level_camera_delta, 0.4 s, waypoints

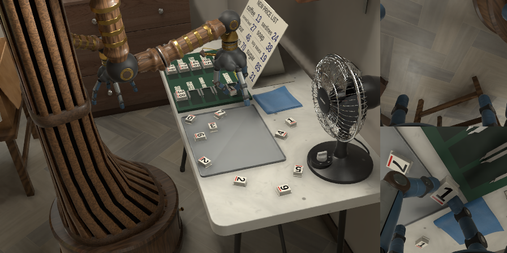R 86 951 1553, 0 100 1, 90 -1 43, 23, tips 0 -21 178, 125 0 173, 0 21 178, -119 0 175. L -477 1207 1982, 0 100 0, 44 0 -90, 195, tips 0 110 179, 110 0 179, 0 -110 179, -110 0 179. Base. Camera 1774, -5 58 81, 100 8 0

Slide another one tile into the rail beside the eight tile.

R474499503499533501486t500506497i492500504m500489495r502500501 L500500500 B500500500
